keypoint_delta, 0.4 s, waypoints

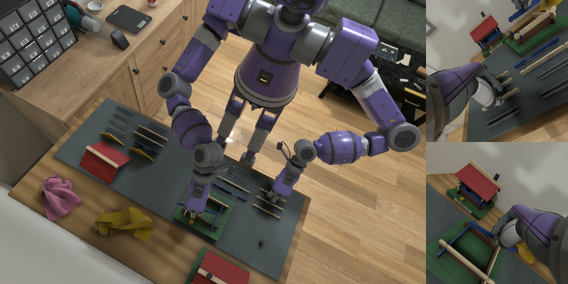R 42 855 191, 0 100 -6, -29 -6 -95, 0, tips 15 39 124, 24 53 125, 6 54 125, -10 43 56. L 335 926 276, -3 100 -6, 45 7 89, 14, tips 15 -32 125, 24 -61 126, 6 -61 125, -10 -41 66. Base. Camera 970, 9 88 46, 99 -11 0

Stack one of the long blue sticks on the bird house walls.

R514517478498500499491500502t502511496i498494497m500495497r500500500 L500500500498500497502501505t500500500i500500500m500500500r500500499
